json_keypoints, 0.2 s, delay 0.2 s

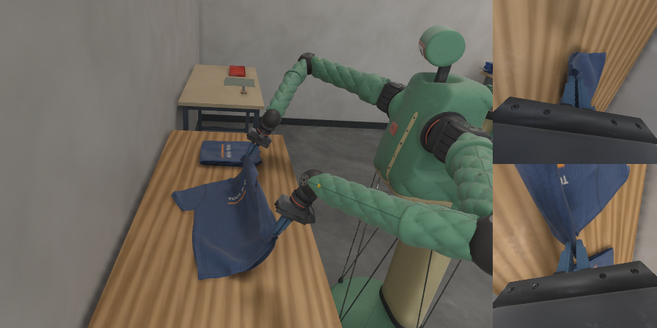R 707 -279 182, 44 0 -90, 90 -1 44, 7. L 647 309 198, 44 0 -90, 90 -1 44, 3. Base. Camera 835 1176 910, -7 -88 -47, -100 5 6
{"right": {"points": [654.5, -278.6, 289.4, 694.9, -278.6, 175.6, 719.5, -278.8, 187.6]}, "left": {"points": [593.2, 309.9, 305.3, 656.8, 309.3, 202.9, 636.3, 309.5, 192.7]}, "base": [0.0, 0.0, 0.000]}

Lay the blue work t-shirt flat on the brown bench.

{"right": {"points": [604.6, -279.1, 235.4, 641.6, -279.2, 120.4, 666.8, -279.3, 131.9]}, "left": {"points": [539.3, 310.0, 243.5, 598.2, 309.4, 138.5, 580.0, 309.6, 130.2]}, "base": [0.0, 0.1, 0.000]}
